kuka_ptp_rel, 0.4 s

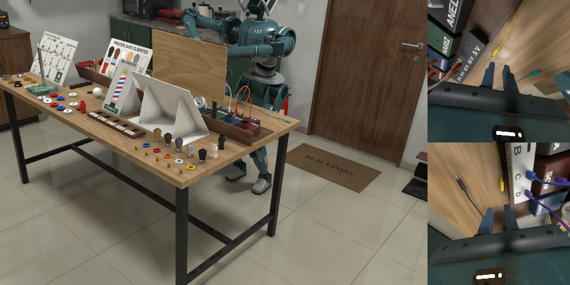R joints 112 24 -123 95 -87 72 -24, 514 -151 118, 19 -22 -96, 98 3 19, 24. L joints 96 26 -102 86 -96 93 -3, 520 160 120, 8 27 -96, -89 -42 -19, 19. Torso joints 360. Base. Camera 2204 1553 872, -68 -59 -44, -67 74 4

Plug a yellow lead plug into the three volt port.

R: PTP_REL {A1 -2.97, A2 -8.93, A3 -2.90, A4 -5.96, A5 -0.44, A6 5.21, A7 -8.94}
L: PTP_REL {A1 -2.76, A2 -5.44, A3 -4.42, A4 -10.78, A5 -0.13, A6 4.01, A7 -16.40}
SET_torso({t1 -0.9})
